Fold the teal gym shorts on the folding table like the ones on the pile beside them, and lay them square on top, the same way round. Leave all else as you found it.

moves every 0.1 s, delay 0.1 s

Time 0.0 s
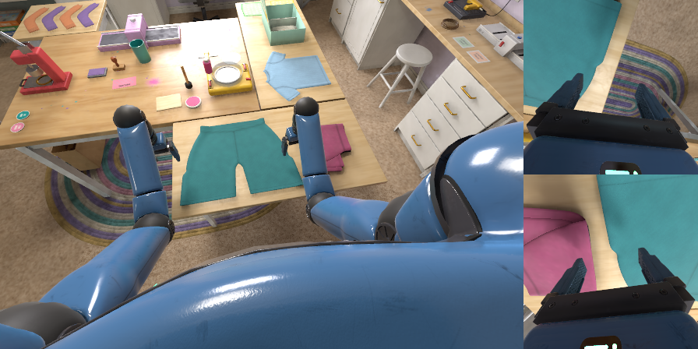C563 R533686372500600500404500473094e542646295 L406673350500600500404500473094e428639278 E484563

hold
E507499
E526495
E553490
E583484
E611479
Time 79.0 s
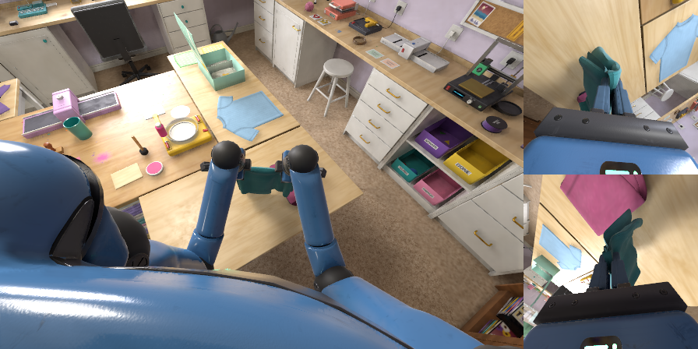C558 R518661352491590543494542410010e543648260 L480661354506590542505458590011e454655269 E518558

R514498504502506499500 L516498512502506499500
R515498504502506500500 L517498514502507499500
R517499505502506500500 L518498514503507500500
R519499505502507499500 L519498514503507500500
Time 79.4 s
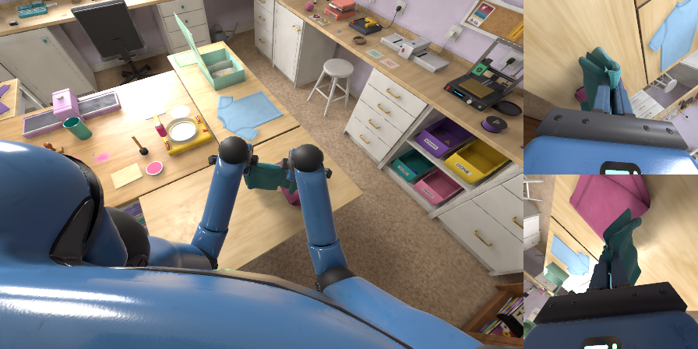C558 R524660354496589546486545412010e545648260 L487661360511589544513455588011e456654274 E518558

R519498506503508499500 L520499514503508499500
R519498506503509500500 L522499516503509499500
R520499506503509500500 L524499517503509499500
R521499507503509499500 L525498518503509499500
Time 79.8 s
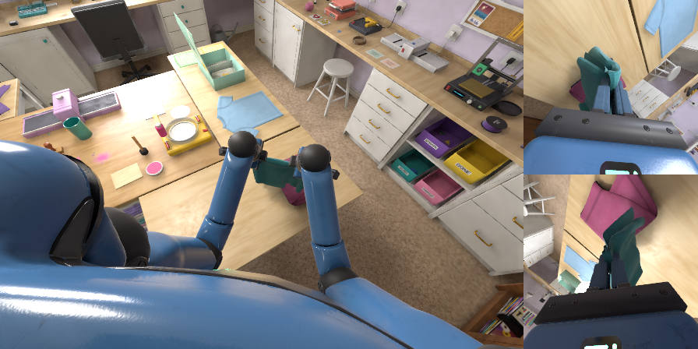C558 R533660356502587549476548416010e546649260 L496660367517587546523451584011e459653279 E518558

R523499507503509499500 L527498518503509499500
R523499507503510499500 L527499518503510498500
R522500508503511498500 L528499519503511498500
R522499508503511498500 L528500520503511498500
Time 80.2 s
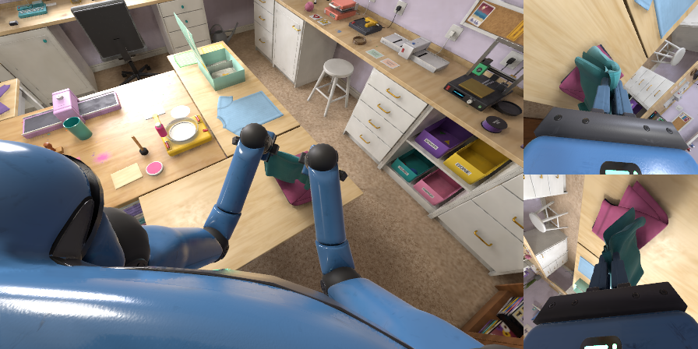C558 R543660360510585552465552422010e548649260 L508660375525585546534448578011e463651286 E518558

R522498508502510498500 L529501521503510498500
R521498509503510498500 L529501521503510498500
R521499509503511498500 L530500521503511498500
R521500509503511498500 L530499519503511498500
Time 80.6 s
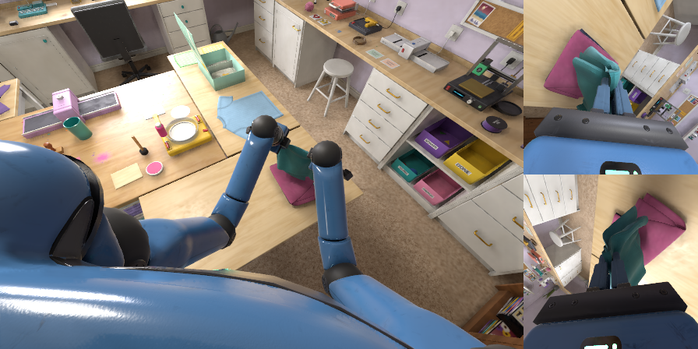C558 R552660364521582553455556431010e549648262 L521661384534583545545444569011e468647294 E518558

R520500509503510498500 L529499518503510498500
R520500508502510498500 L528499517503510498500
R519499508502510498500 L527498516502510498500
R518500508502509498500 L526499516502509498500
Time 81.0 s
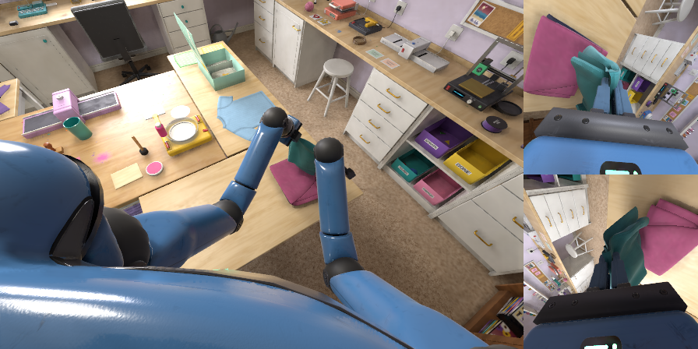C558 R562660368532580551446560441010e550647265 L534661393543580542554440559011e473642302 E518558

R518502507502508498500 L525501516502508497500
R518501507501507498500 L523501515502507497500
R517500507501507498500 L522501514502507498500
R514501506501507498500 L521501512501506499500
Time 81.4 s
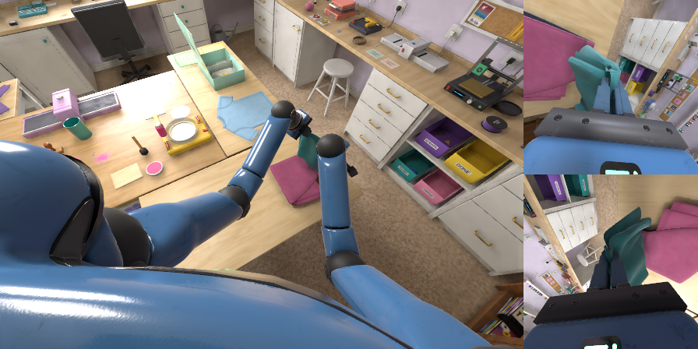C558 R570661371541578548440562449009e551645269 L545661400551577538559437550010e478635310 E518558

R513502504501506498500 L520502510501506498500
R512502504501506498500 L519501509501506498500
R512502504502506499500 L518501508501505499500
R511502505501505499500 L516500508501504499500
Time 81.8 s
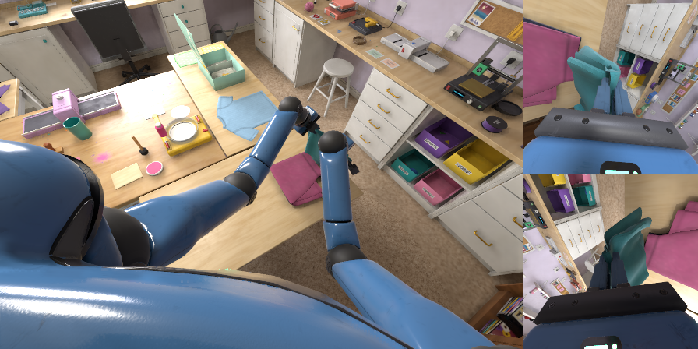C558 R576662374547576545437565456009e551643272 L555662405556576533562435543010e483628317 E518558

R510502504501504499500 L514501507501504499500
R509501504501504499500 L513500507501504499500
R508501503501504498500 L512500506501504499500
R507500503501504499500 L511500505501503499500
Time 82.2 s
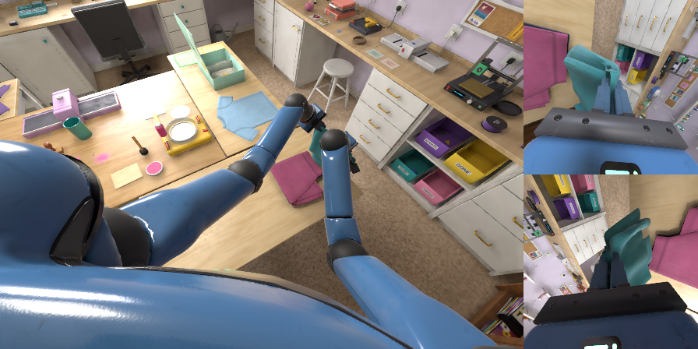C558 R581663376551575542435566462009e552642274 L561663409559574530564433538010e486621322 E518558

R506500503500503499500 L509501504501503499500
R505500503500503499500 L508501504501503499500
R505501502501503499500 L508501504501502499500
R505501502 L508500504500502499500
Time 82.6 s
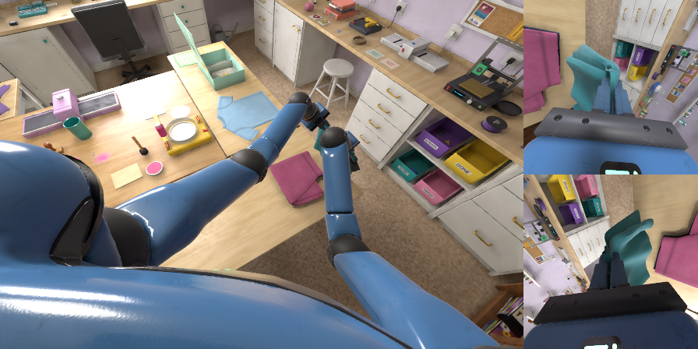C558 R584664378555573540435568466009e552640277 L566664411562573528565432534010e489614326 E518558

R504501502500502500500 L506501503500502499500
L503500502
L501500501501501500500
hold
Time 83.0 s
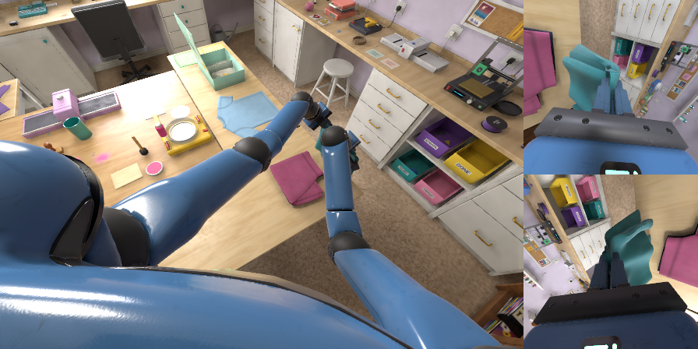C558 R585665379556573538434568468009e553639278 L569665413564572527565431532010e491608329 E518558

R500499499 L499499499500500500500
hold
hold
hold
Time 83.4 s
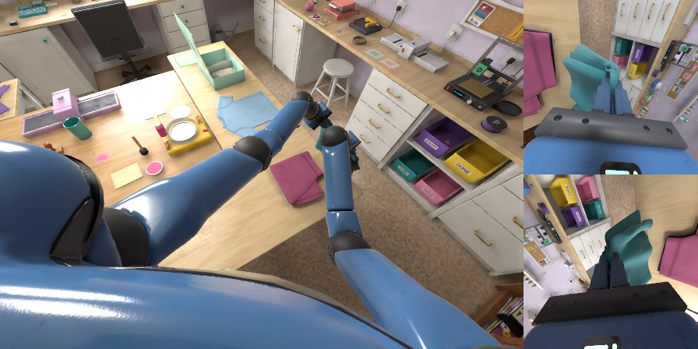C558 R585664379556573538434568468009e553640278 L569664413564572527565431532010e492608329 E518558

hold
R499499499
hold
hold
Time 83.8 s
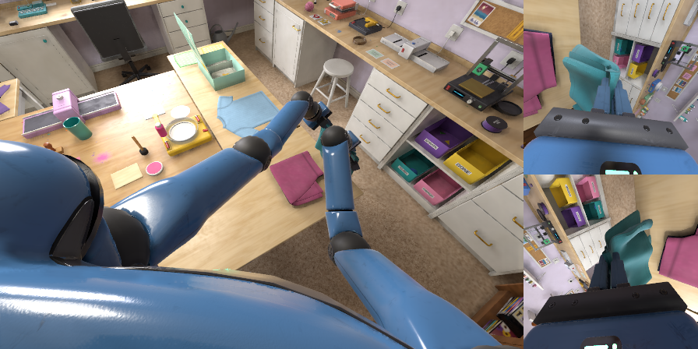C558 R585664378556573538434568468009e553640278 L569664413564572527565431532010e492608329 E518558

hold
hold
hold
hold
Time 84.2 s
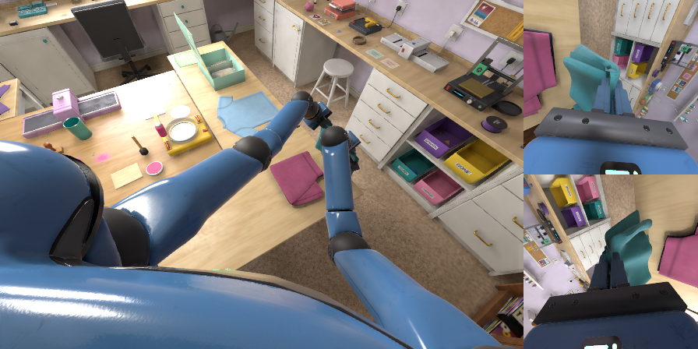C558 R585664378556573538434568468009e553640278 L569664413564572527565431532010e492608329 E518558

hold
hold
hold
hold
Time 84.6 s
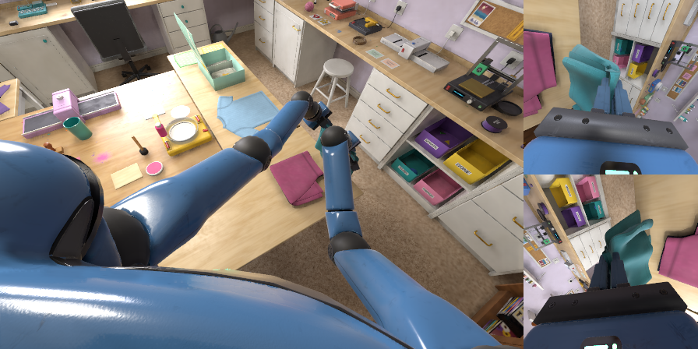C558 R585664378556573538434568468009e553640278 L569664413564572527565431532010e492608329 E518558

hold
hold
hold
hold
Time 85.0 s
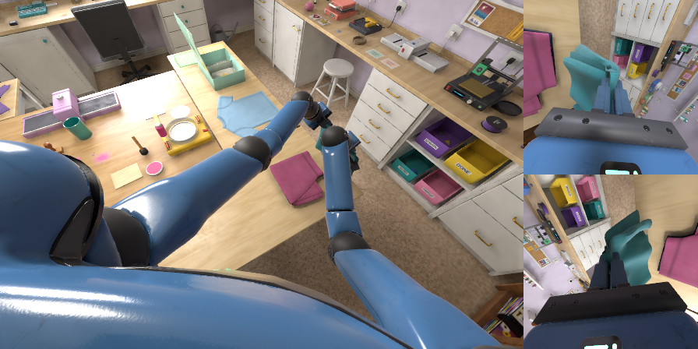C558 R585664378556573538434568468009e553640278 L569664413564572527565431532010e492608329 E518558

R499502499 L499502499
R498506498 L498505498
R498509498501500499500 L497508497
R497510498 L497508497
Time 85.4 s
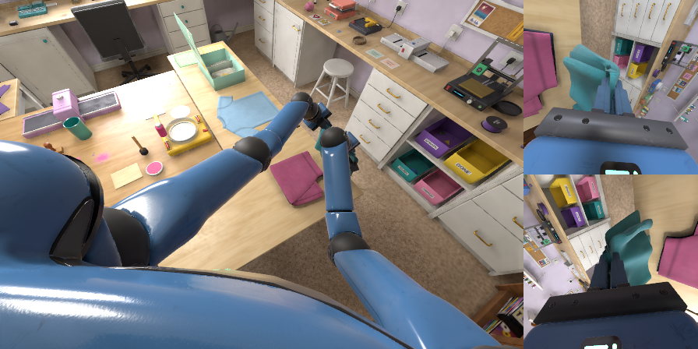C558 R585666378556573538434568468009e553640277 L568666412564572527565431532010e491608329 E518558

R496511497 L496509497
R494512496 L493511496
R493512495 L491512495500500501500
R491512494 L489512494
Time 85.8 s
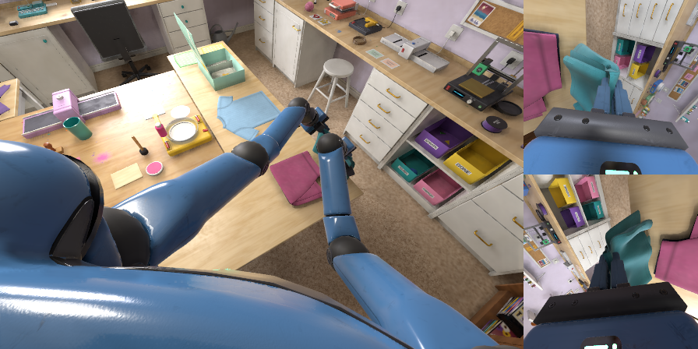C558 R583671377557572539434569468009e552641275 L566670411563572527565431532010e490612327 E518558

R488511493 L486511493
R484511492 L482510491
R480509491 L480508489
R478508489 L479507488
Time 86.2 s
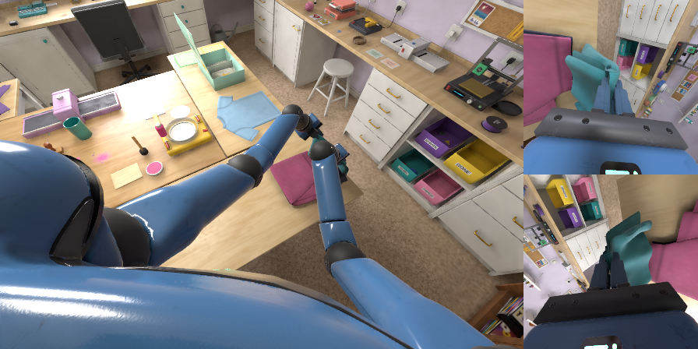C558 R578677374557572539434569468009e550643272 L560676408563573527566432532010e485621323 E518558

R478507488 L479507489
R479507489 L480507490
R480507490 L481506490
R482505491 L482506490
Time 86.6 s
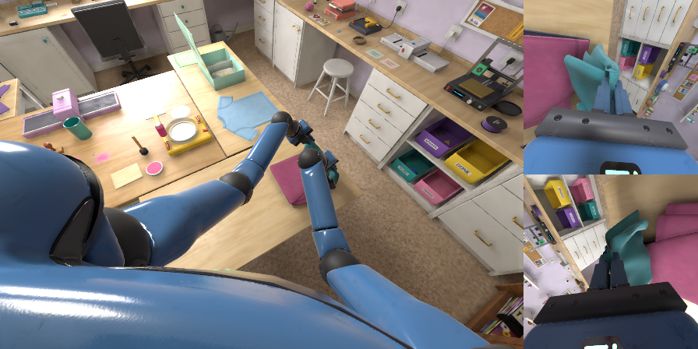C558 R568680370557572539435569468009e547645268 L551679403563573527566432532010e479631316 E518558

R484504492 L483507491500500499500
R484505492 L485507493
R486506493501500499500 L488506494
R488505494 L490506494
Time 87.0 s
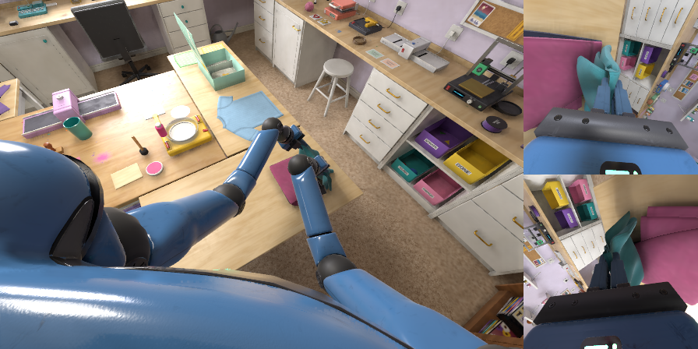C558 R561683366557572539434569468009e545646265 L543682399563572527565431532010e473637311 E518558

R490503495 L490506495500500499500
R491503496 L491504496
R493503496 L493503497
R494503496 L495503497
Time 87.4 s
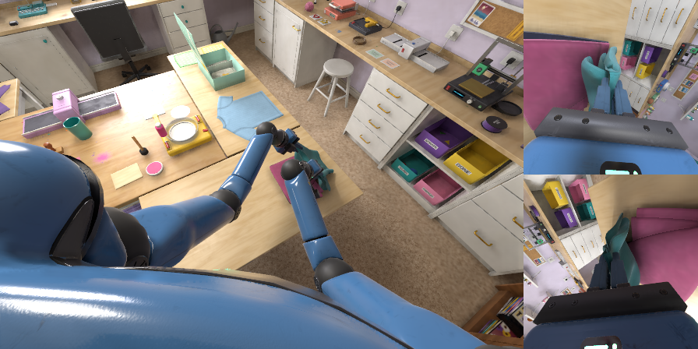C558 R556685364558571540435569469009e543647263 L539684397564572527564430532010e471639308 E518558

L497501498
R499501499
hold
hold
